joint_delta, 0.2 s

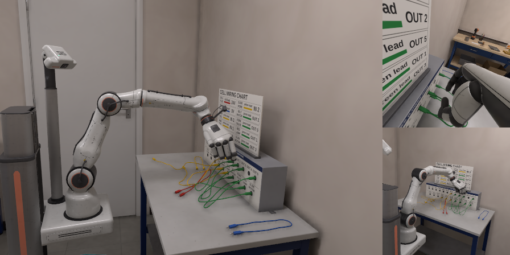R joints 8 15 82 -61 77 82, 697 -221 181, 36 -3 -93, -8 -100 0, 9, tips 25 45 154, 25 89 157, 9 62 105, -14 57 94, -30 55 84. Torso joints 284. Base. Camera 66 -1282 573, 37 91 -20, 93 -37 4

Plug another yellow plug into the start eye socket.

R450489507492527512501t499501500i500499499m500500500r500500499l501500500
